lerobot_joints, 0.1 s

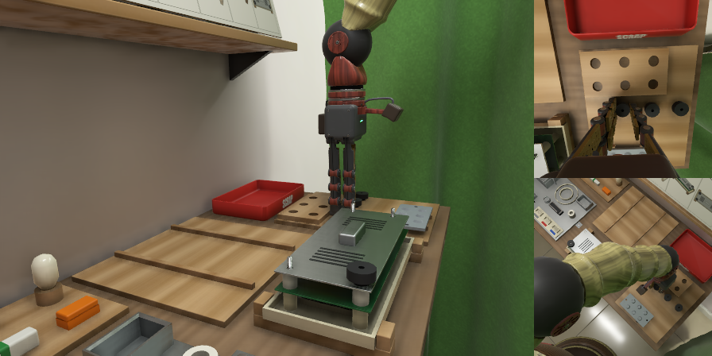R joints 43 25 37 85 0 33 -5, 451 -387 850, 0 1 -100, -62 -79 0, 24. Torso joints 255. Camera 705 248 1056, -16 -96 -22, -98 18 -3
{"j1.pos": 42.7, "j2.pos": 24.9, "j3.pos": 37.3, "j4.pos": 85.2, "j5.pos": 0.3, "j6.pos": 32.8, "j7.pos": -4.8, "grip.pos": 18, "t1.pos": 255.0}

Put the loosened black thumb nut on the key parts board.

{"j1.pos": 42.7, "j2.pos": 24.8, "j3.pos": 37.3, "j4.pos": 85.3, "j5.pos": 0.3, "j6.pos": 32.8, "j7.pos": -4.8, "grip.pos": 28, "t1.pos": 255.0}
